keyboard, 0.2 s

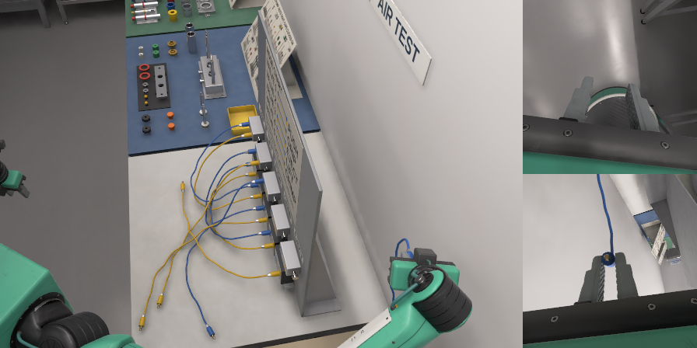R 293 844 512, 8 65 76, -99 0 11, 14. L -741 1192 955, 4 96 26, 99 0 -15, 40. Base. Camera 1355, 0 76 65, 100 0 0

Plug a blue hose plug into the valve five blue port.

R> a9 r31 s6 e1 x13
